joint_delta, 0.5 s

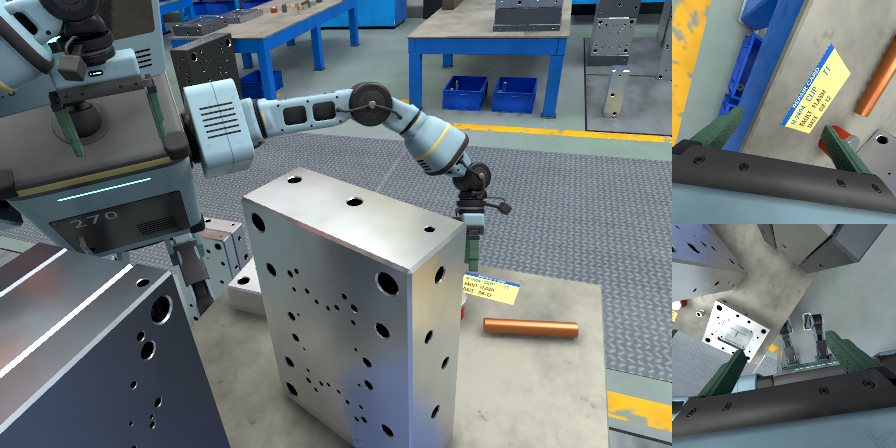R joints 162 -4 -67 75 -58 115 -86, 381 70 504, -6 0 -100, 0 -100 0, 110. L joints -17 104 -17 55 16 53 -26, 380 736 21, 43 -25 -87, 75 -43 50, 110. Torso joints 195. Camera 1161 129 761, -80 28 -53, 38 92 -9

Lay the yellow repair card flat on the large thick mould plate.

L374496619463505504499500
